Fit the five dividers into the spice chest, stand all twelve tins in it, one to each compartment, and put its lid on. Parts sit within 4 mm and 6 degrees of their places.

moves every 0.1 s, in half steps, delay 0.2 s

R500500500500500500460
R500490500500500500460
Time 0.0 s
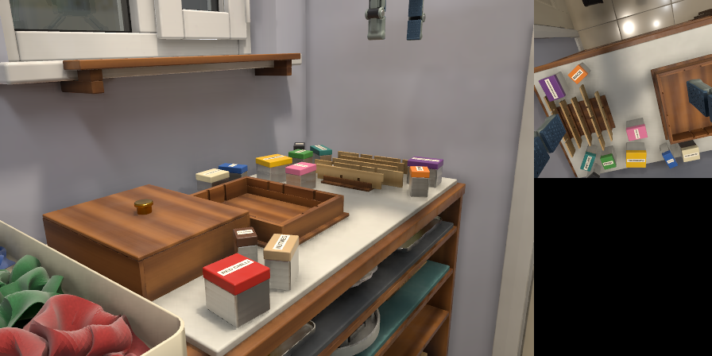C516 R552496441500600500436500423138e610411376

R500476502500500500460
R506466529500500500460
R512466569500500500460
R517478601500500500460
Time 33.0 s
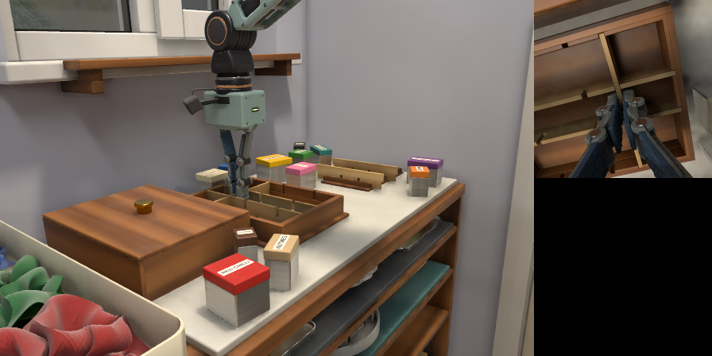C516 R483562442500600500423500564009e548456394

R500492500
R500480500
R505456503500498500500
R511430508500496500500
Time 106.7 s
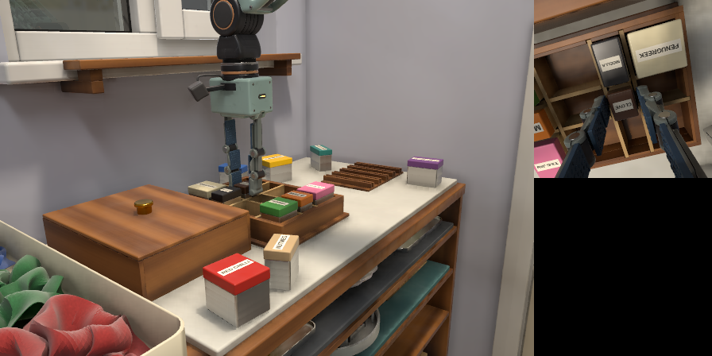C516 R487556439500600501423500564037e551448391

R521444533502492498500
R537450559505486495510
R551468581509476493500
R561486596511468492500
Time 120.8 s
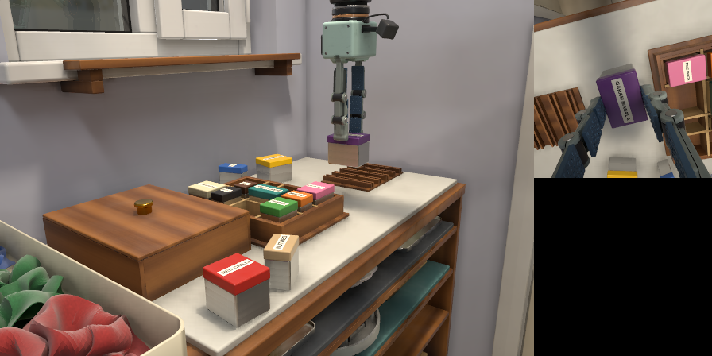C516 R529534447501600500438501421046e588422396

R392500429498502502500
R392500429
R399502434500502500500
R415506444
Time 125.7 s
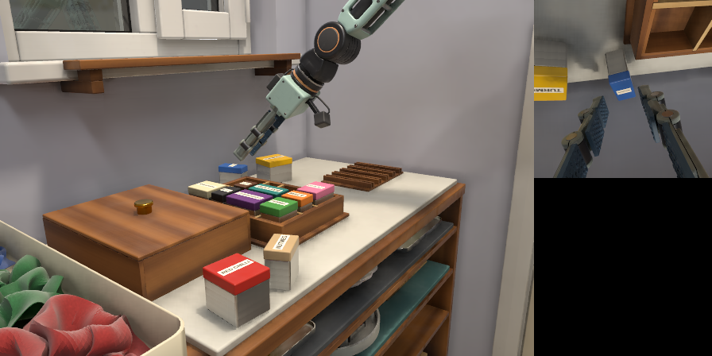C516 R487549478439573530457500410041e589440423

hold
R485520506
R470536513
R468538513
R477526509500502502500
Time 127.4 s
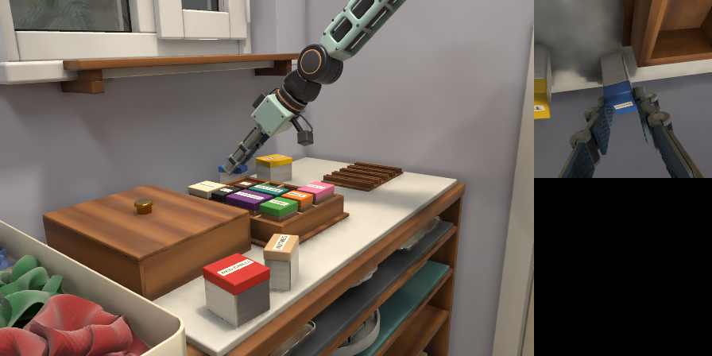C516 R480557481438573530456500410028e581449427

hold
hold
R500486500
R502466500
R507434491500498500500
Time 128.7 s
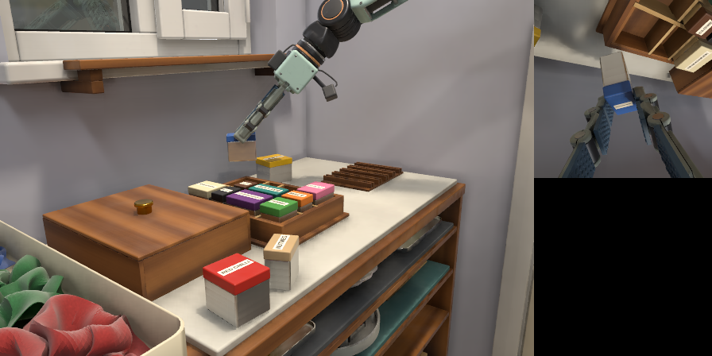C516 R488536467433574490514500401028e610454440

R529504451498428502500
R527506451498434502500
R526508456498444500500
R519510467498462500500
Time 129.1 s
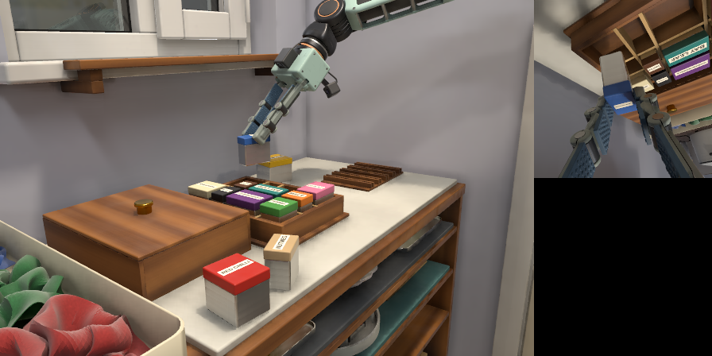C516 R494536457446572457563501422028e608469447

R513514478498480500500
R506512489500492500500
hold
hold
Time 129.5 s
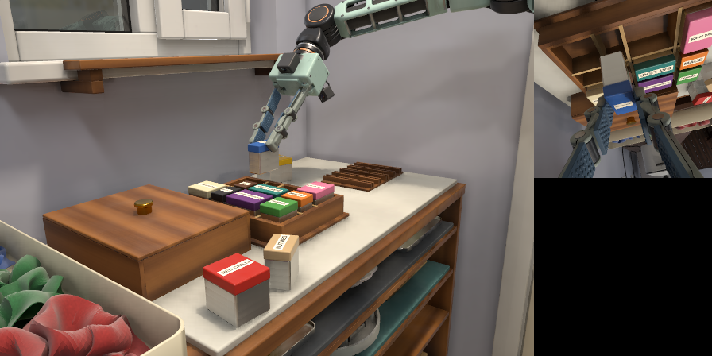C516 R497539452455572447576500435028e605473448

hold
R498514500
R498528500
R498534500
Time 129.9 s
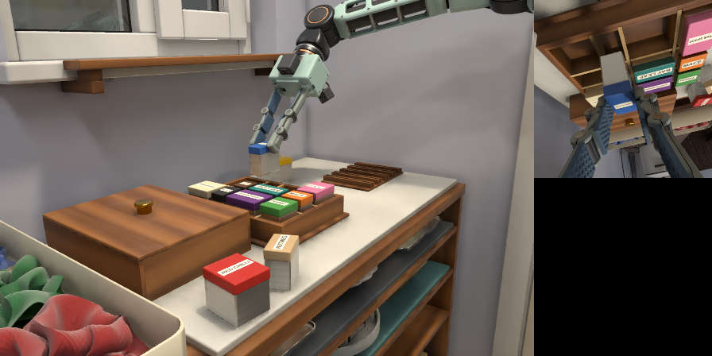C516 R497540452455572447576500435028e605473448

R500528500
R500522500
R500522502
R500526502
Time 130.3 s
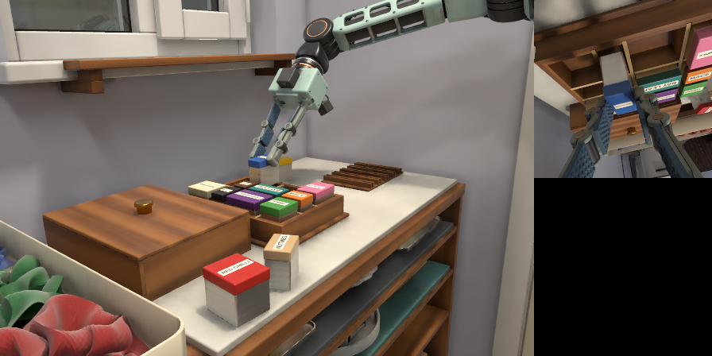C516 R497546452455572447576500435028e604476449

R500530500
R500530500
R500526500
R500518500
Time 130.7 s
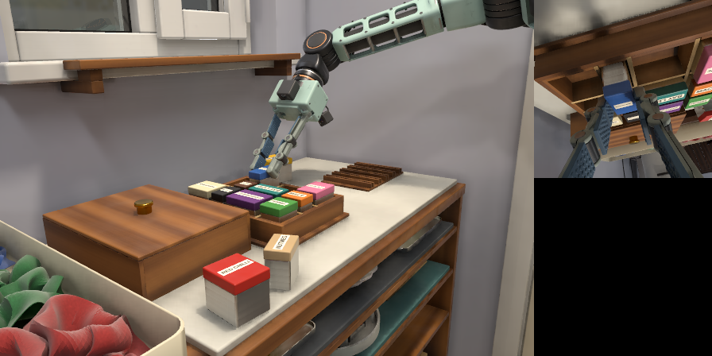C516 R497552452455572447576500435028e604480450

R500508500
hold
hold
R500502500500500500514
R500502500500500500509
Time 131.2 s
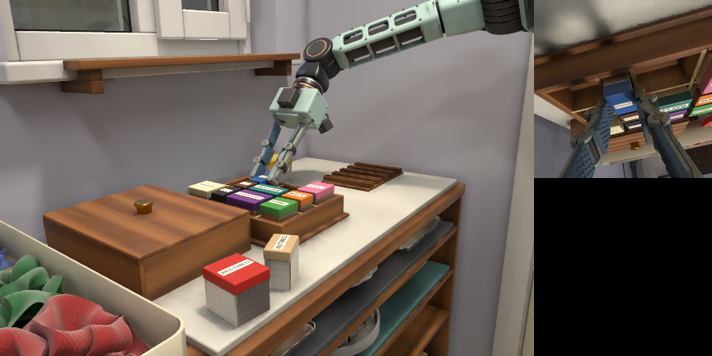C516 R497555452455572447576500435028e604481450

hold
R500500500
R500492500
R500478500
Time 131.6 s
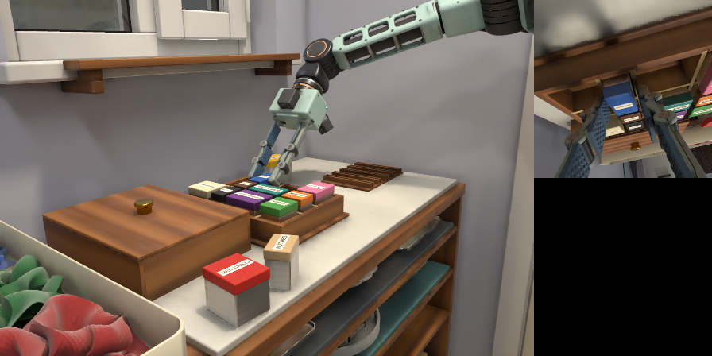C516 R497555452455572447576500435037e604481450

R499454494502502498500
R499430482
R497428452506500497534
R495452414509502493500e515428478
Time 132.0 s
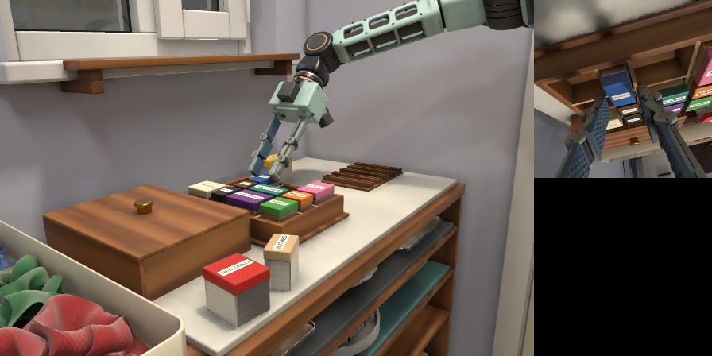C516 R496548451455573448576500434037e605474448

R493476386510504488500
R494490380514504488500
R495498384516504485500
R494500380516504483500
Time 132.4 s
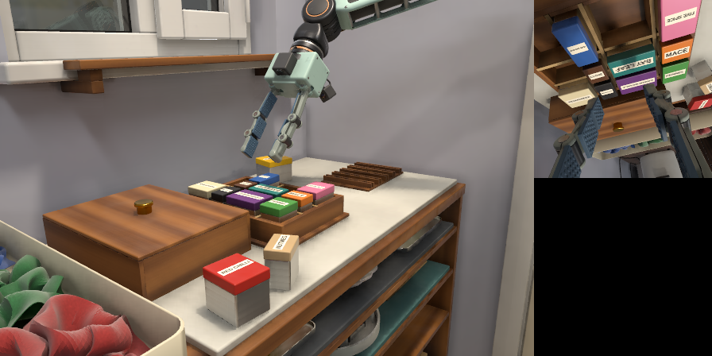C516 R495538431459579454574500433067e606457441

R492500382518504483500
R492500382518504483500
R492500380518504483500
R492502382516504485500
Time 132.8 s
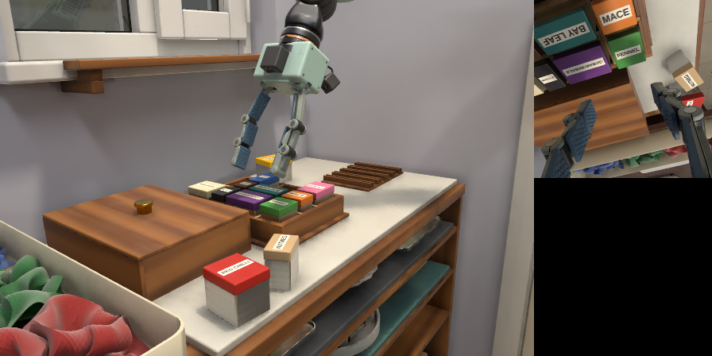C516 R493538405468589467572500431071e595439426

R492506382514504486500
R491514386512504486500
R489524402511504490500
R488534423507502495500
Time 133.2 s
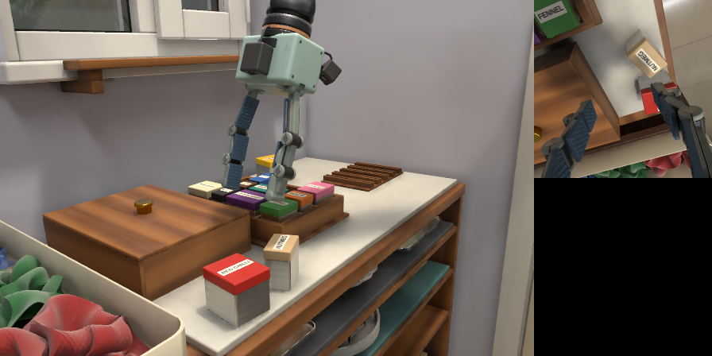C516 R491540379478595478570500428071e582431407

R491534453504500497500
R492528477
R497518490
hold
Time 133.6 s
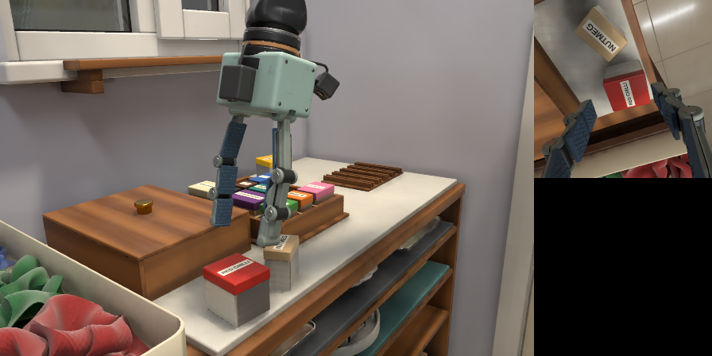C516 R489547365482597483569500427071e573432400

R500502500
hold
hold
R497512496
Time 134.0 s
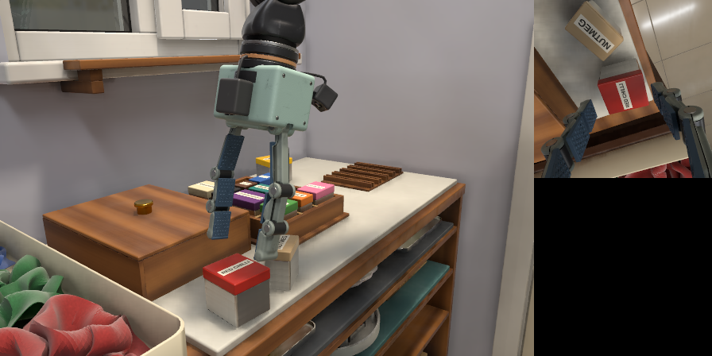C516 R489549364482597483569500427071e572433400

R495524493
R493530493
R493528495500500500500
R495522497
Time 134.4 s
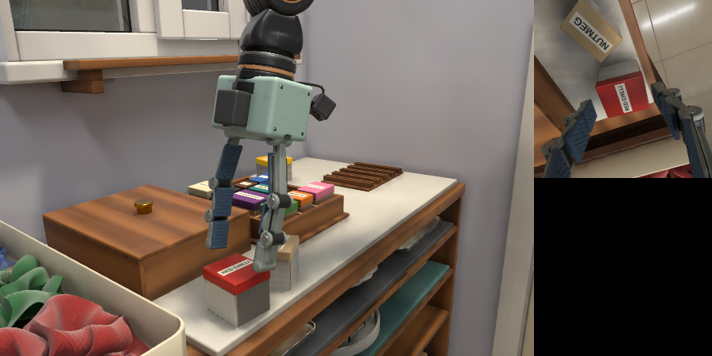C516 R488553363482597483569500427071e569435399

R498516498
R498508498
R500506498
hold
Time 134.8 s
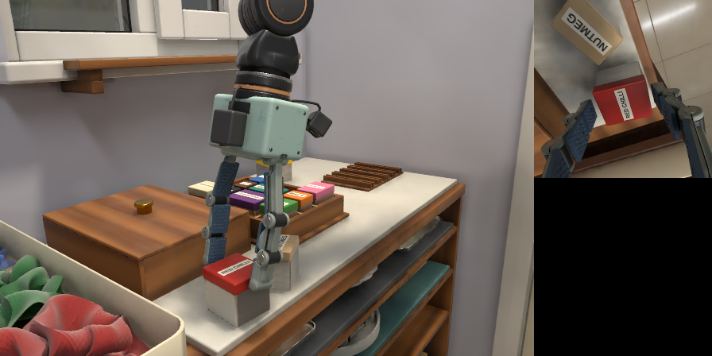C516 R487557362482597483569500427071e567437399

hold
R500498502500500500477
hold
R500500500
hold
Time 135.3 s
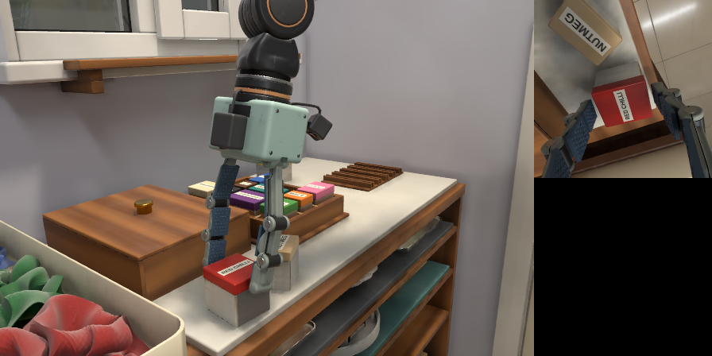C516 R487557362482597483569500427069e567437399

hold
hold
hold
hold
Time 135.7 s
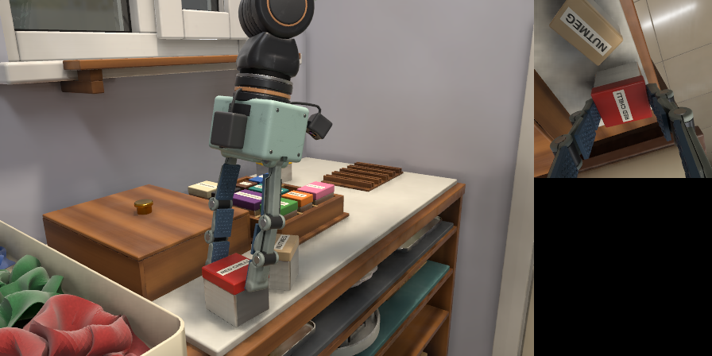C516 R487557362482597483569500427058e567437399

R500486500
R500468502
R500440510500502500500e529482508
R500420524500506500500
R498422557498518500500
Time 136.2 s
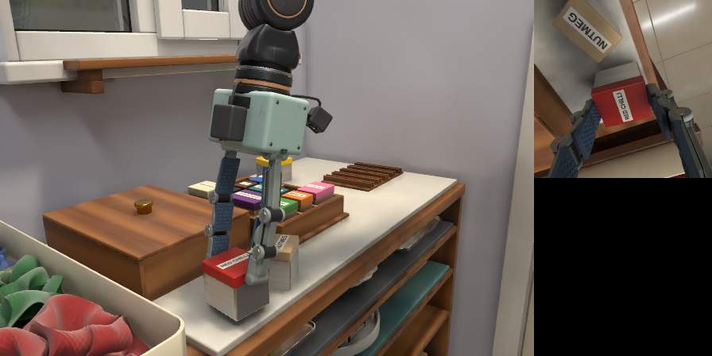C516 R487552363482597483569500427058e570434400

R499442587498530498500
R498466606500540498500
R498484609500548498500
R498494609500552500500
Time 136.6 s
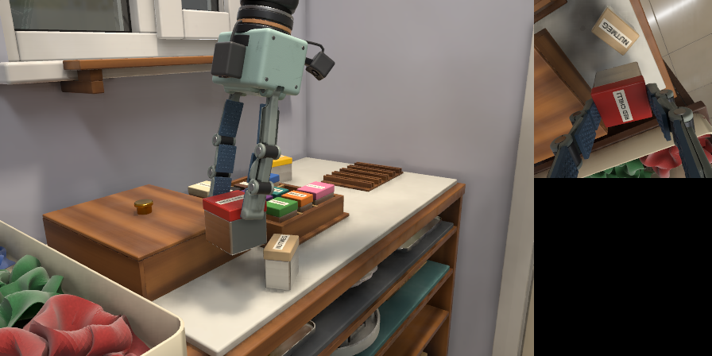C516 R487537377479597485555499417058e580429401

R498498609502554500500
R498498609502556500500
R498498607502558500500
R500500605502558500500
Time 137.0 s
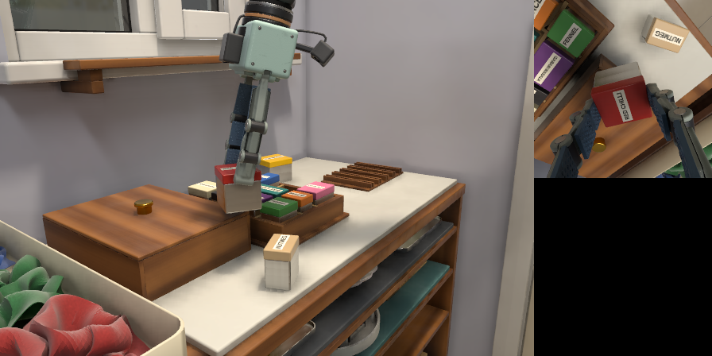C516 R487536401476597494518499402058e582428402

R498500606502558500500
R498500607502556500500
R498500609502554502500
R498500607502548502500
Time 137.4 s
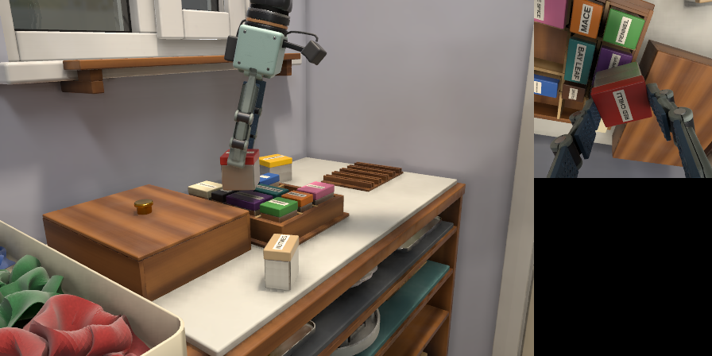C516 R487536425477597505475499403058e580430403

R499502603500542500500
R500506593500534500500
R501510575502524502500
R499510547502514502500e493518519
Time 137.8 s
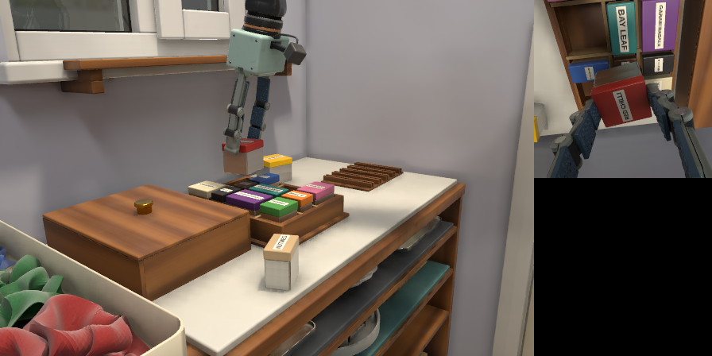C516 R487537448481597512443499418058e575436408

R500510524502506500500e496514515
R499508508502502500500
hold
hold
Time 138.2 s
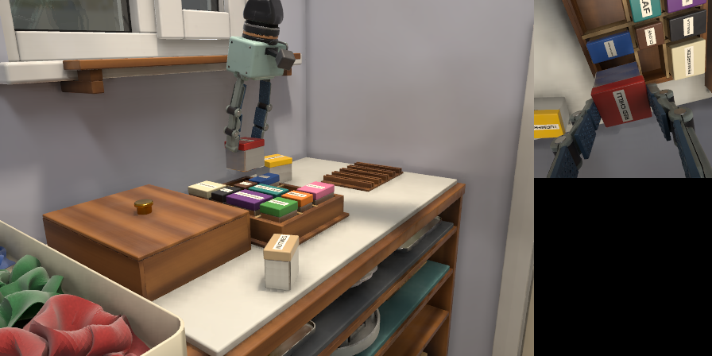C516 R487539457482597515436500423058e574439411

hold
R502512502
R502524502
R500530500
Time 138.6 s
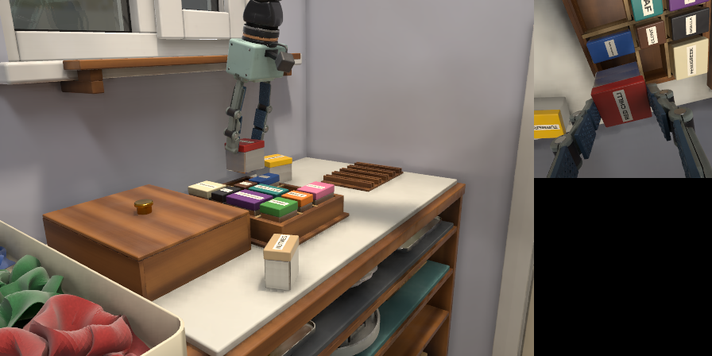C516 R487540457481597515436500424058e574439411

R498526500
R500522500
R500522500
R500526500
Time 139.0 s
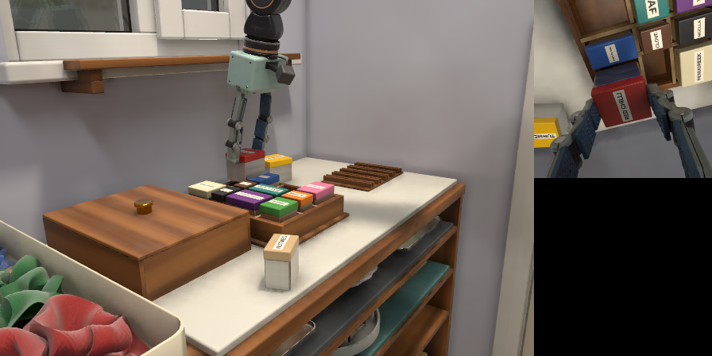C516 R487546457482597515436500424058e572441412

R500530500
R500528500
R500524500
R500518500
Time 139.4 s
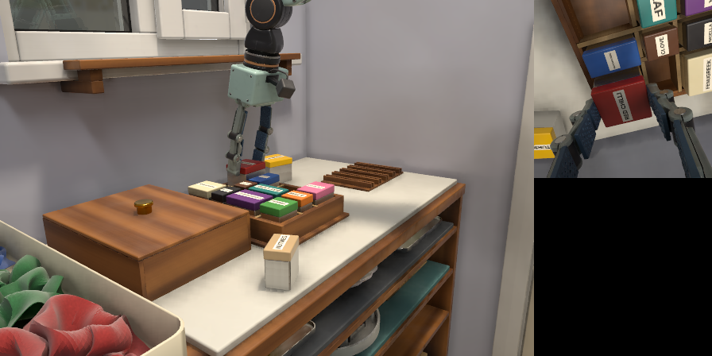C516 R487552457482597515436500423058e571443413

R500510500
hold
hold
R500500500500500500514
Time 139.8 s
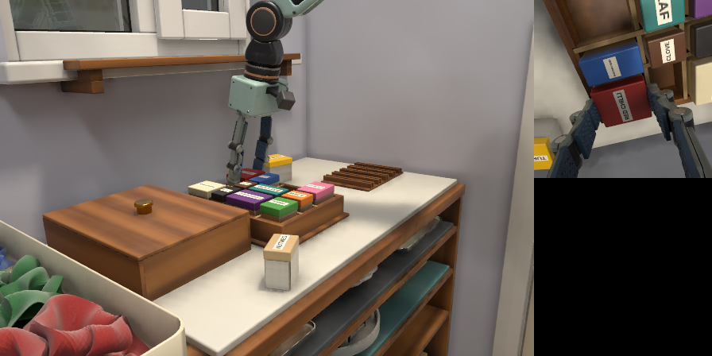C516 R487555457482597515436500424058e570444414

R500500500500500500509
hold
hold
R500498500
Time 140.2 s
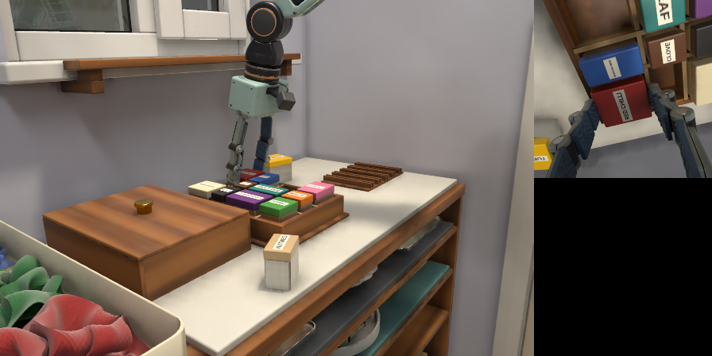C516 R487555457482597515436500424067e570444414

R500484498
R502466502
R511442517502502502500
R521430535505508505510
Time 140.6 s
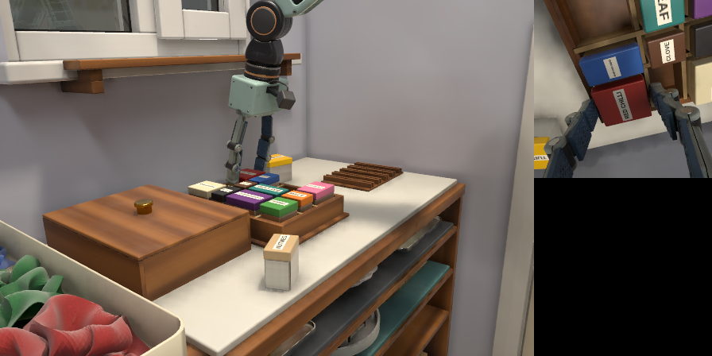C516 R487553457482597515436500423067e571443413

R542448566510516513500
R556478593517522518500
R562500604519526517500
R556510603519526517500
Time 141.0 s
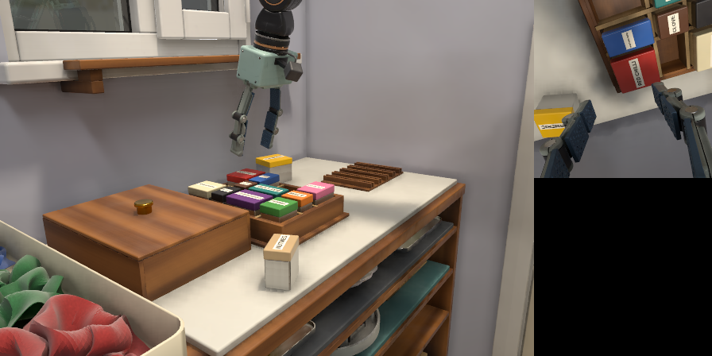C516 R494541468477594523429500429077e579435411

R537524585516520514500
R522534567511512508500
R507532544507506503500
R497524523
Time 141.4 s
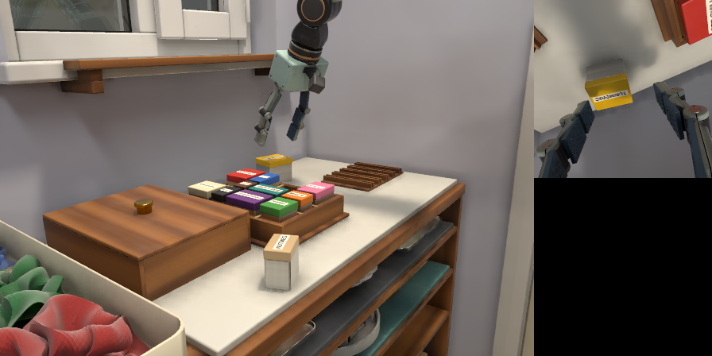C516 R504545488472588539419499442077e581436413

R495512505
R498504500
hold
hold
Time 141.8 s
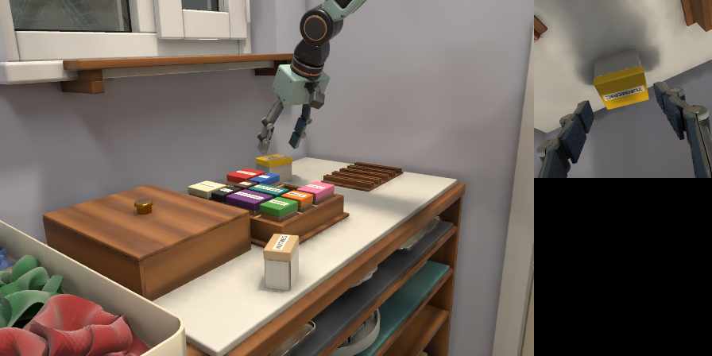C516 R504549493472587541418500443077e579439415

R498506502
R495512507
R494522511
R492524511
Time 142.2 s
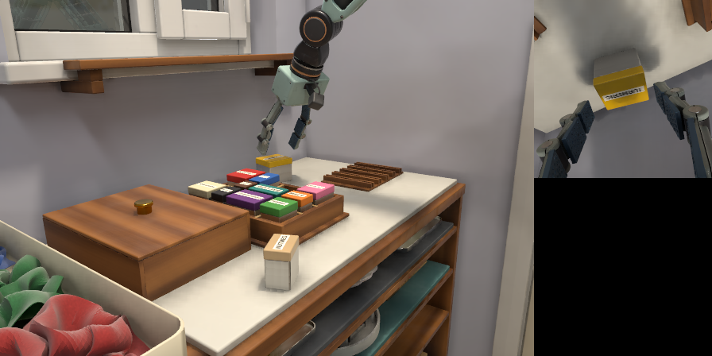C516 R504550493472587541418500443077e578440416

R493520509
R495514507
R497508505
R498506502
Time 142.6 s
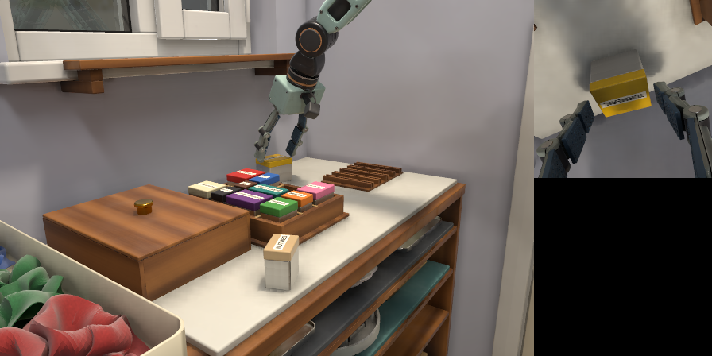C516 R502555495472587541418500443077e576443418

hold
hold
R500498500500500500477
hold
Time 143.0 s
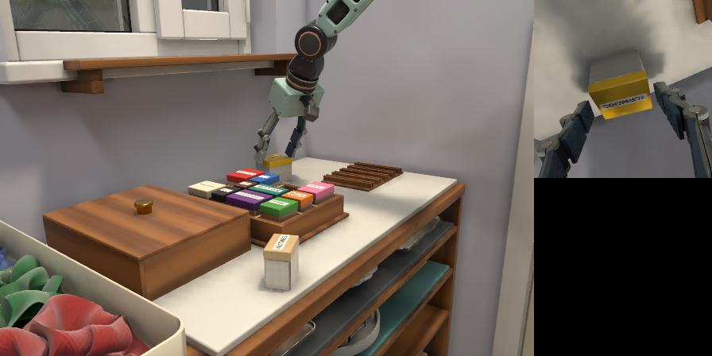C516 R502556496472587541418500443077e576444418

R500500500
hold
hold
hold
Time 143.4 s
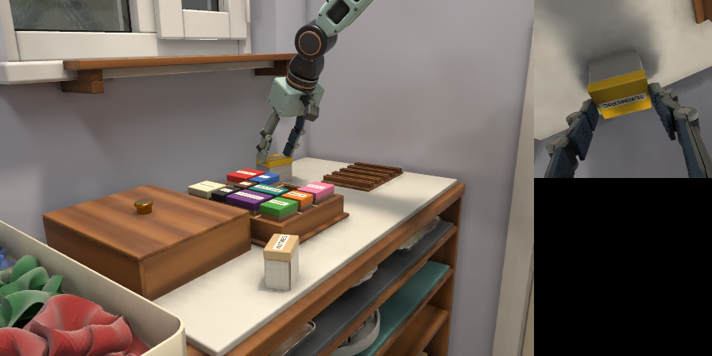C516 R502555496472587541418500443064e576444418

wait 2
R500488500
R502470498
R500440488e524468486
R502422471500504500500e524456468
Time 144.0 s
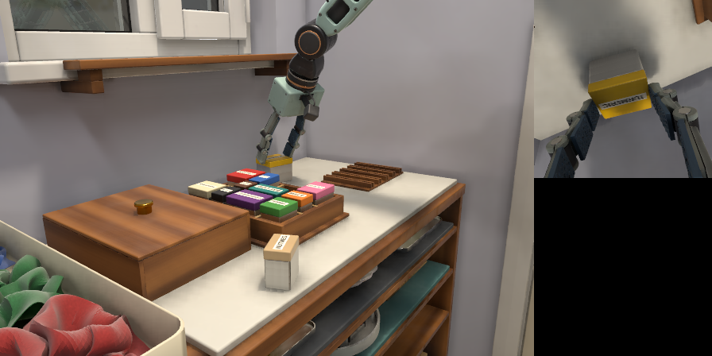C516 R502554496472587541418500443064e577442417

R502426447500524500500e496452434
R503442425500544500500
R501462415500556500500
R504478417500562498500
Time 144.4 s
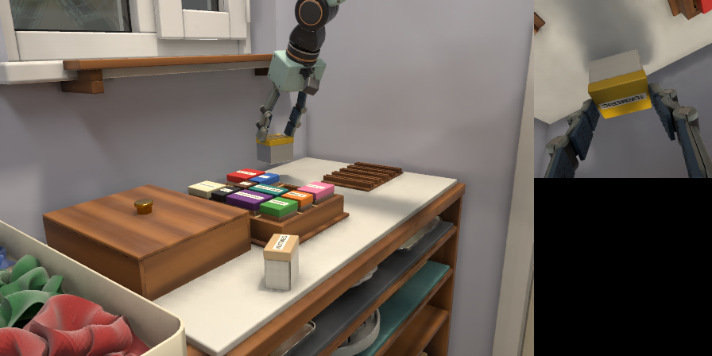C516 R503539487476587544411499453064e577432404

R504490420500566498500
R504494419500568498500
R504500420500566498500
R504502419500566500500
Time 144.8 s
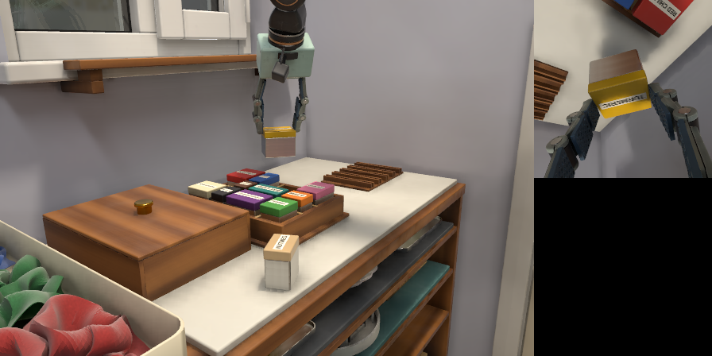C516 R503534469499587549400500498064e567432388

R505504414502564500500
R505506412500558498500
R503508423500548498500
R503508437500534500500
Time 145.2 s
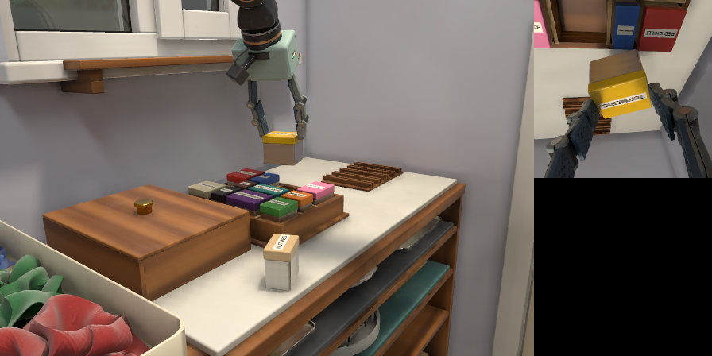C516 R504535451522587545411500545064e558437380

R502512457500520500500
R501512478500510500500
R501510492
hold
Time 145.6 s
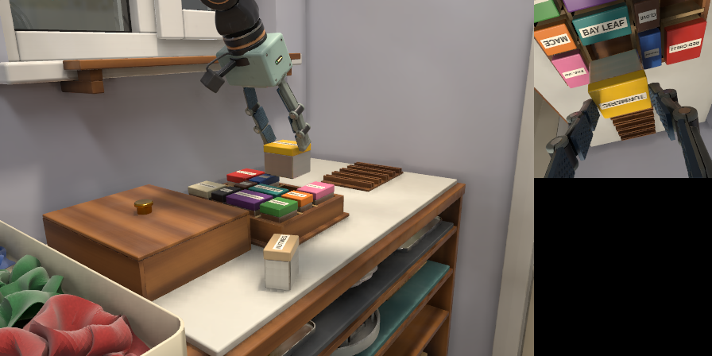C516 R505537439532586539423500563064e555439377

hold
hold
R498510502
R497522505498500498500
